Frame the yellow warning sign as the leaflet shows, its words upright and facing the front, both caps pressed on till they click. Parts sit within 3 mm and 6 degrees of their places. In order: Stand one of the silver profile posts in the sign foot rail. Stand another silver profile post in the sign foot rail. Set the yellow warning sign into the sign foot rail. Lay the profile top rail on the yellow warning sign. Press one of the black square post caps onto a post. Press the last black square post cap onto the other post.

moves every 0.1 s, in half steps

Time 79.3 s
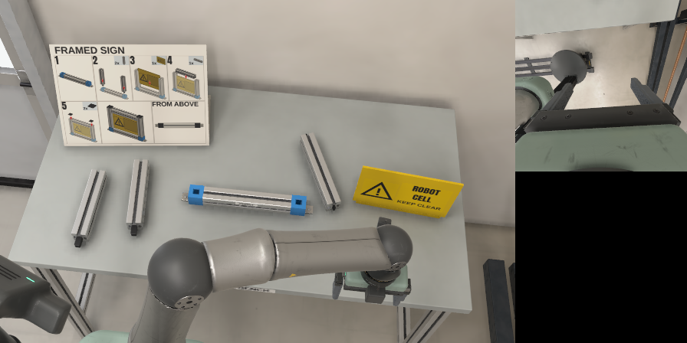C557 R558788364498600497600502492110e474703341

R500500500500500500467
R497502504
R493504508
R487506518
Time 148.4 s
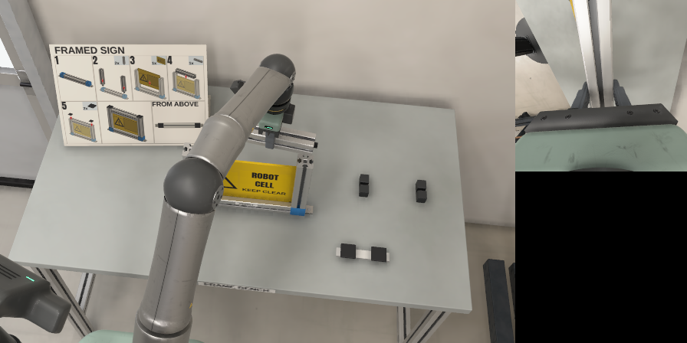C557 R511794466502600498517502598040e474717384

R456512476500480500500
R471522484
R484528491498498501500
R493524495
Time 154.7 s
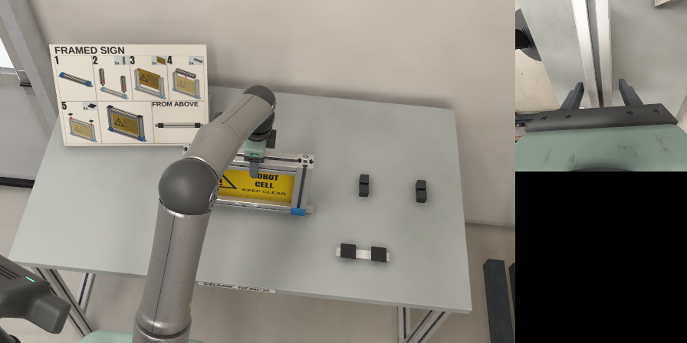C557 R503813462502600498507502600066e473717384

hold
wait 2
R500498500
R502492499
R504482498
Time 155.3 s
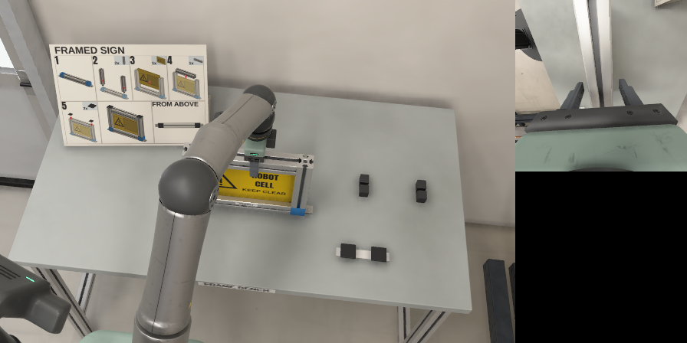C557 R503812462502600498507502600066e473717384

R506466499502500499500
R508454498
R508450498
R508456498
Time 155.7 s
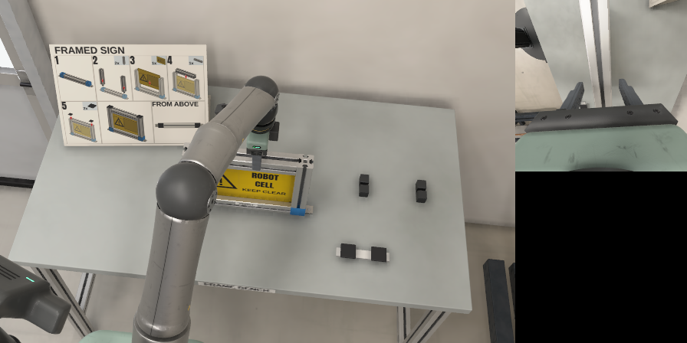C557 R504803461503600499507501600066e472715381

R504468500
R503480501
hold
hold
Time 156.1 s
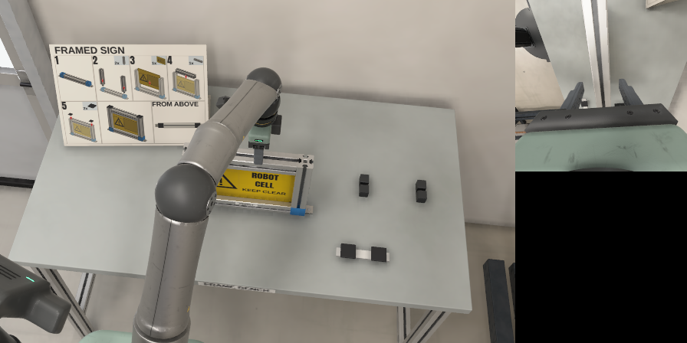C557 R505798461503600498507501600066e472714380

R500500500
hold
R502500499
R504500495
R510500490
R522502482
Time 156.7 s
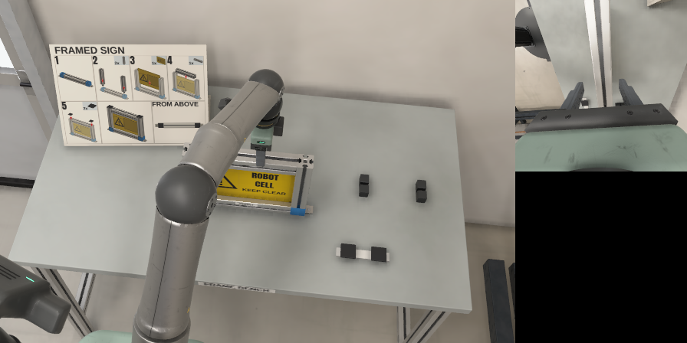C557 R507798460503600499507501600066e472714379

R532504471
R545504460
R554502453
R560504447
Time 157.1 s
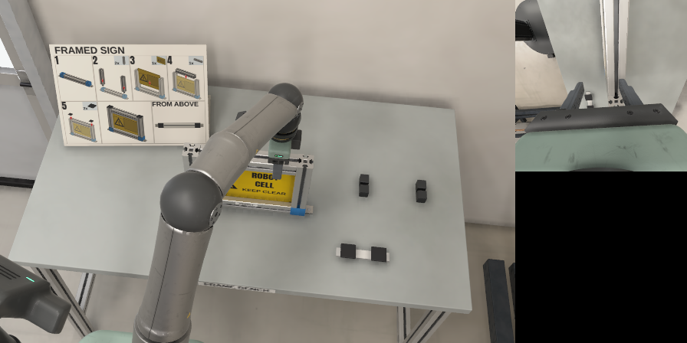C557 R518799450503600499507501600066e475712375

R561506445
R559510446
R559516448
R560524455
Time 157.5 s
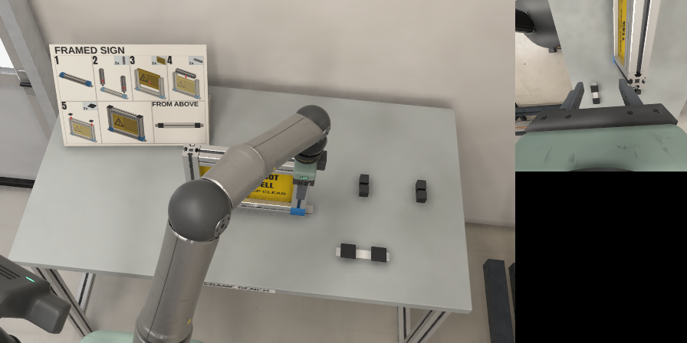C557 R531802439503600499507501600066e478711371

R558534460
R555542466
R554548474
R553556481
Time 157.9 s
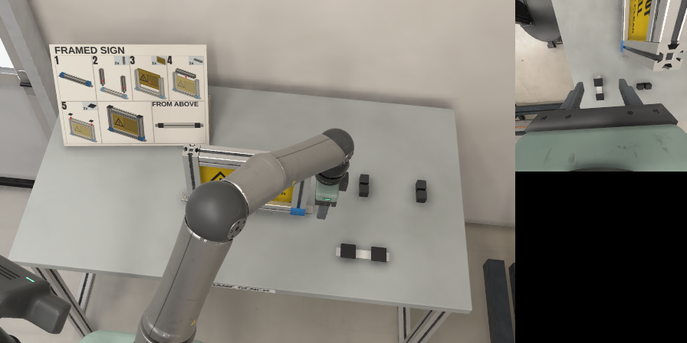C557 R543812432502600498507501600066e485714372

R551562484
R551566484
R551566484
R549566485
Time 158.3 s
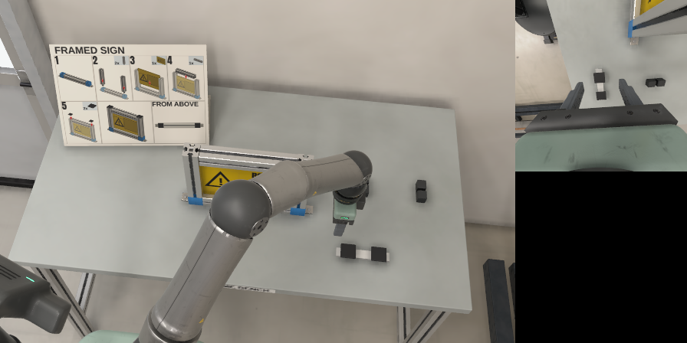C557 R555827428502600498507501600066e494720376

R547568486
R545570487
R539570488e537538523
R523570492
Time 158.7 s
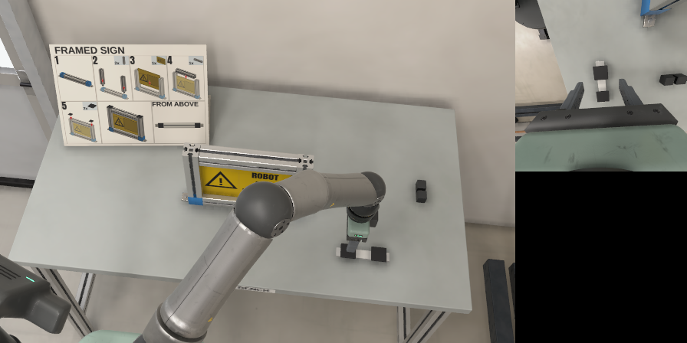C557 R564842425502600498507502600066e504729381

R510564497
R504554498
R502542499
R500528500
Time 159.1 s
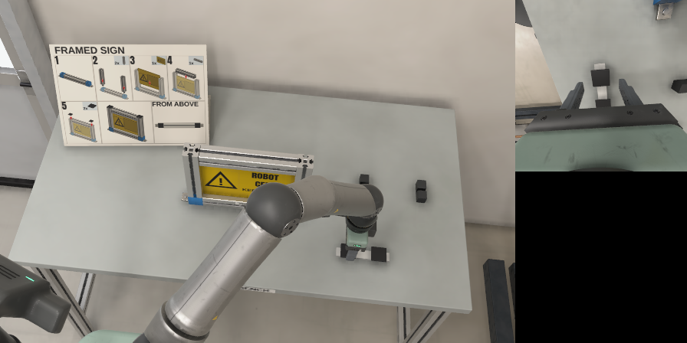C557 R565854425502600498507501600066e509735384

R500516500
hold
hold
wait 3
R500502500500502500486
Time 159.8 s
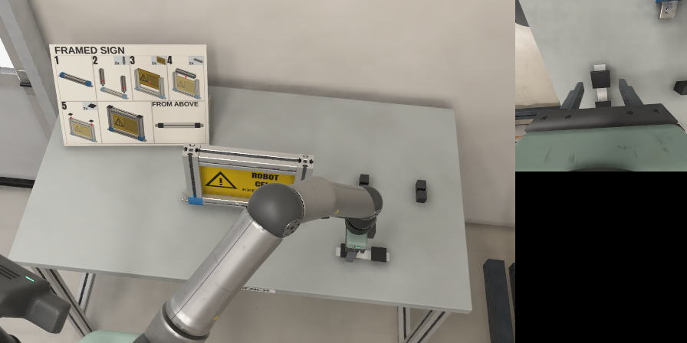C557 R565855425503600499507501600066e510736385

R500506500
R499510498
R499514498
R500518500
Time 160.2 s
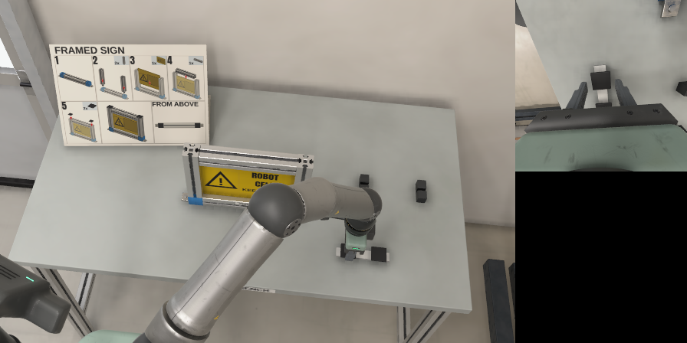C557 R565857425503600499508501600052e510737385

R500520500
R500518500499500498500
R500514500
R500510500
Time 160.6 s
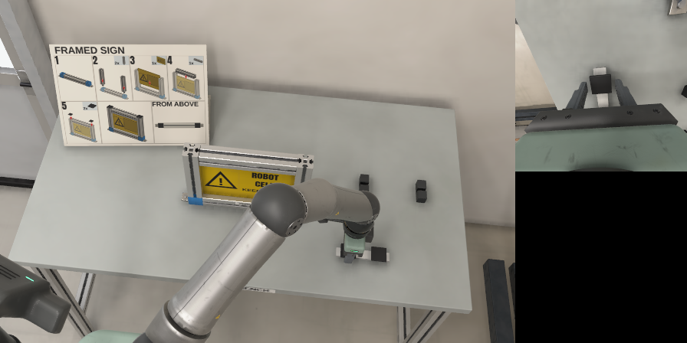C557 R565861425503600498508502600052e511739386

R499506498
hold
hold
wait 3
R500500500500500500460
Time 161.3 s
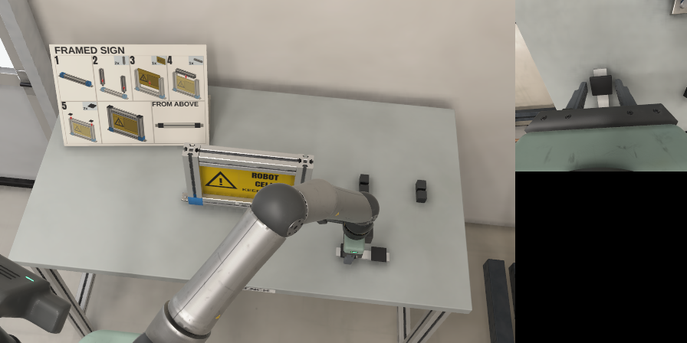C557 R565861425503600498508502600052e512739387

R501502502500500500460
R501502502500500500460
R500502500500500500490
R500502500500500500490
R500502500500500500490
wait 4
R500494500
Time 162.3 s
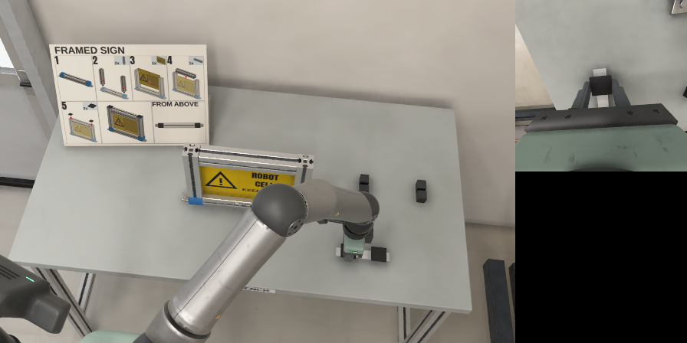C557 R565862425503600498508502600039e512739387

R500488500
R500476500
R500464500
R498452501
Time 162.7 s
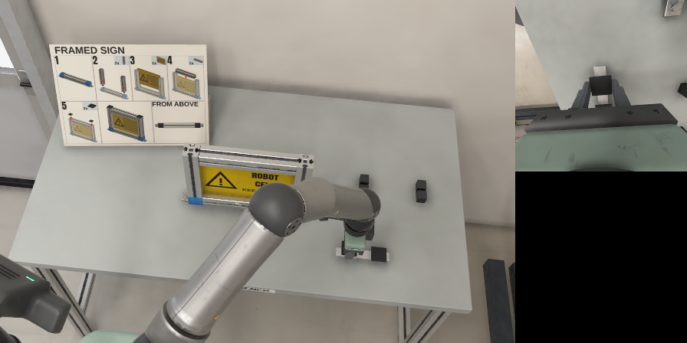C557 R565856425503600498508502600039e510736385

R494446501
R481438503
R467434506
R454434511498500501500
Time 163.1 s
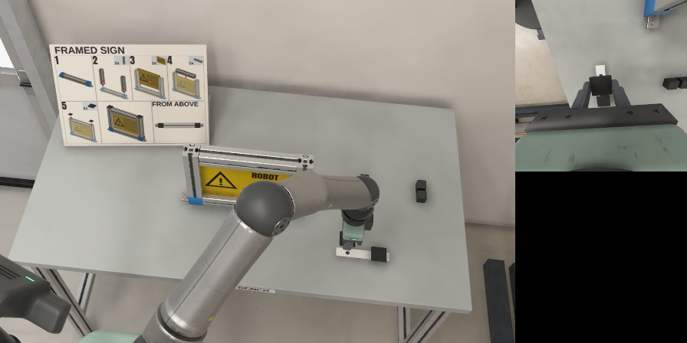C557 R561843426504600498508501600039e503728381

R444438514
R442442515e446464488
R441444513
R440442516
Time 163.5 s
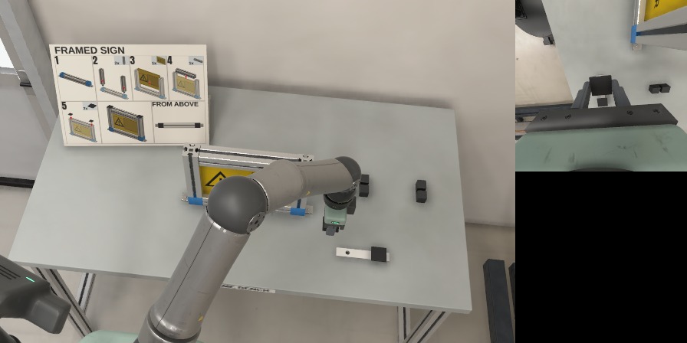C557 R548829429503600498508502600039e492720378

R442440515
R441440513499498503500
R441440513
R442440515
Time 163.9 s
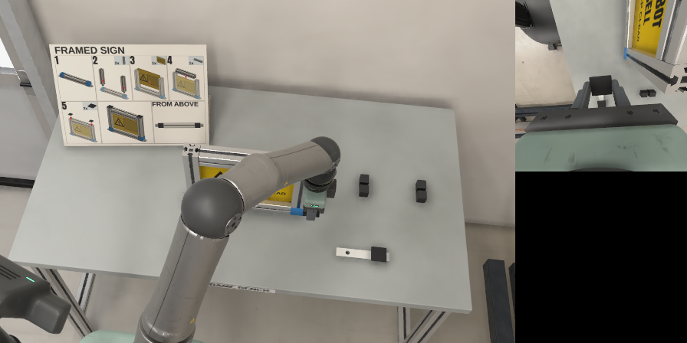C557 R535816432503600498507502600039e482713372

R440440516
R438444515
R439450517
R436458520
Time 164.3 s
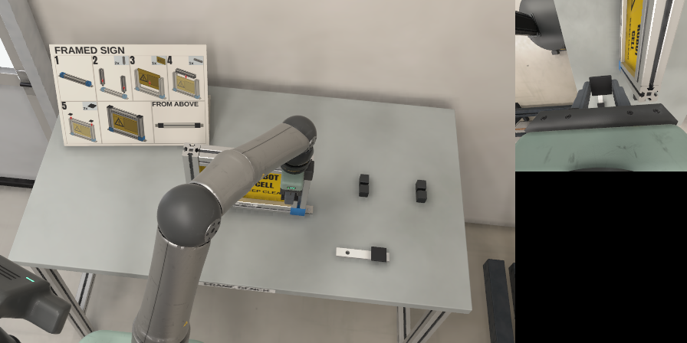C557 R521803436503600497507502600039e474708367

R434466526
R430474530
R430480535
R428488538
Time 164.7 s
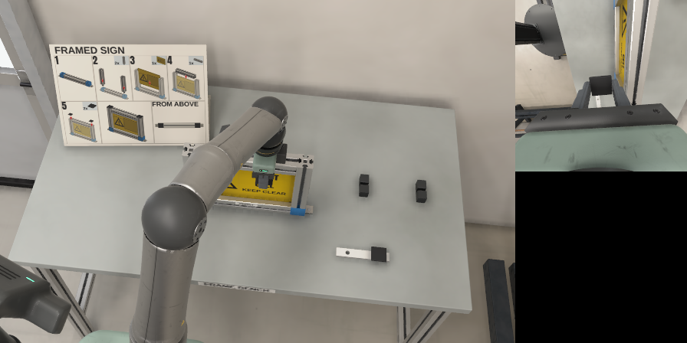C557 R506797442503600497507503600039e468707365

R424492540
R424494540
R424492540
R426492539
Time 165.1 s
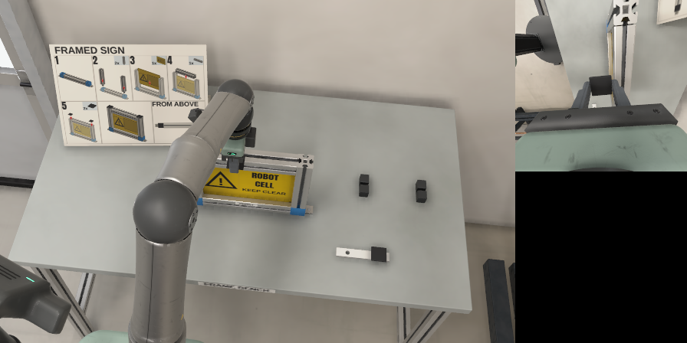C557 R489795451503600497507503600039e465708368

R426494539
R426494539
R429496538
R439502535
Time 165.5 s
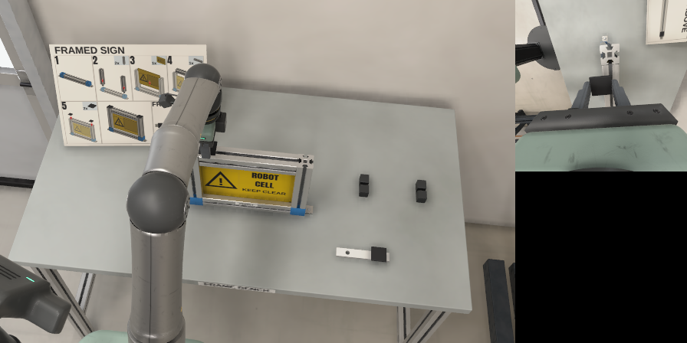C557 R472794460503600497507503600039e461709373

R451510528
R467520520
R480524513
R490522510
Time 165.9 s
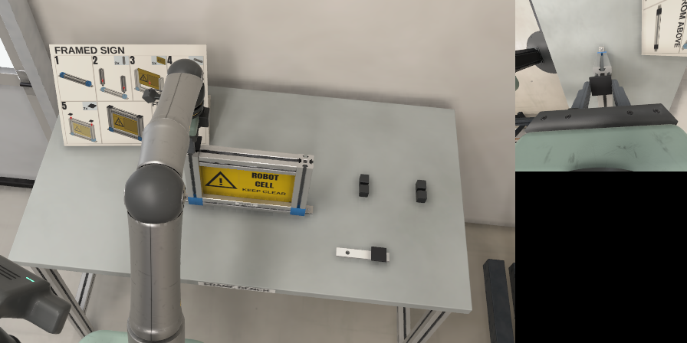C557 R464798465502600497507503600039e460712378

R494514506
R498506501
hold
hold
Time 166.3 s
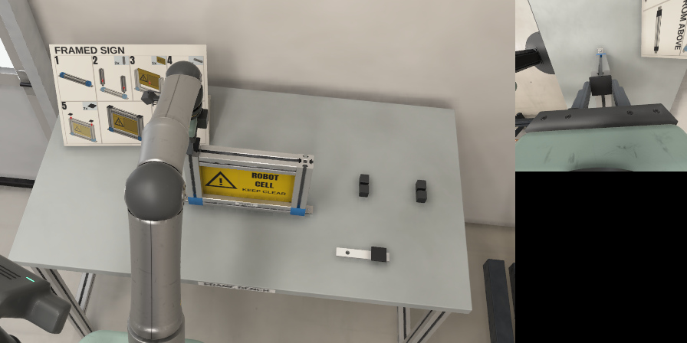C557 R464799466502600497507502600039e460712379

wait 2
R500502500
R500504500
R498508501
R498508501
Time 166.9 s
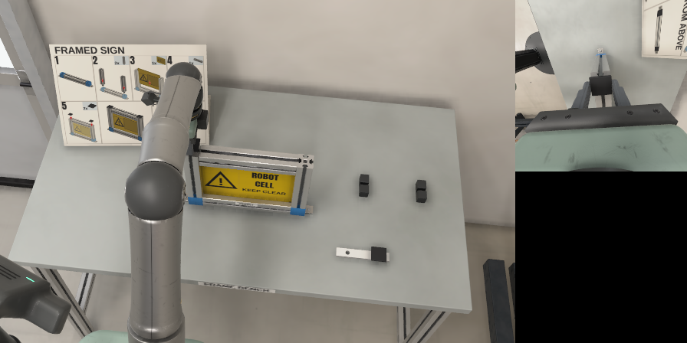C557 R463801466502600497507503600039e460712380

R500508500
R500506500
R500506500
R500506500
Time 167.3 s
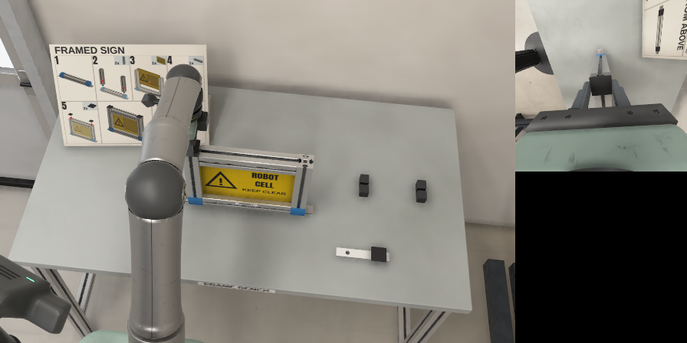C557 R463802466502600497507502600039e460713380

R500508500
R502508499
R502508499
R500508500
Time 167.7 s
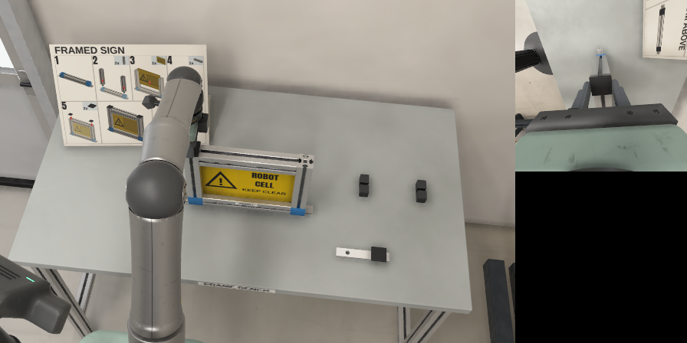C557 R464804466502600498507502600039e460713380

R500508500
R500506500
R500506500
R500506500
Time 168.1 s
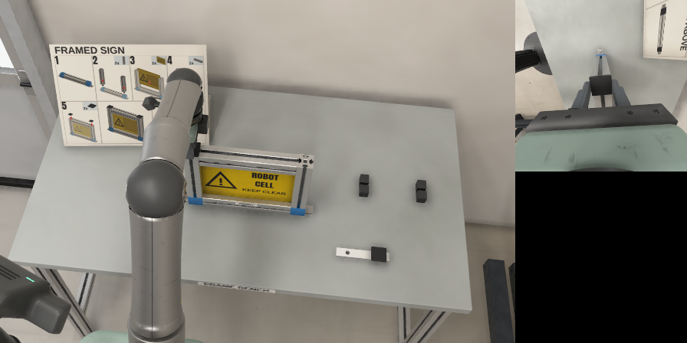C557 R463805466502600497507502600039e460713381

R500506500
R500508500
hold
R500500500500500500500
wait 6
R501504502
R501506502
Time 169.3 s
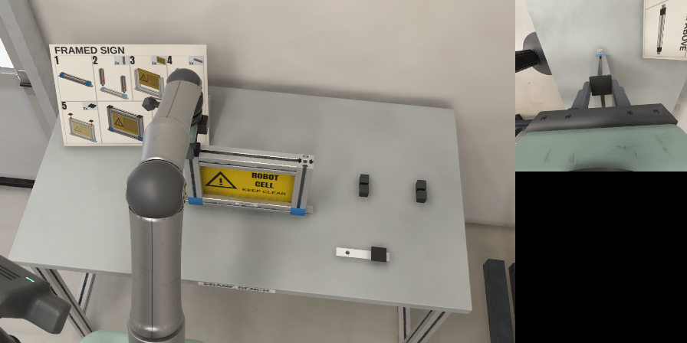C557 R463805466502600498507502600039e460713381

R500508500
R500508500
R500510500
R501512502
R501514502
R501516502
R500518500
R500520500
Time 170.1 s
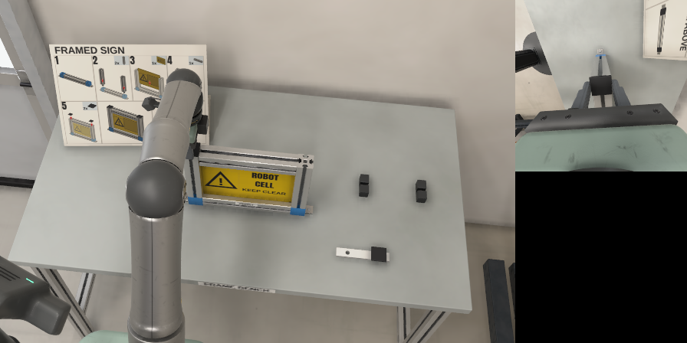C557 R463805466503600498507502600039e460713381

R501522502
R501524502
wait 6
R500526500
R500528500
R501530502
R501532502
R501534502
R500536500
R500538500
R500540500
R501542502
R503544501
hold
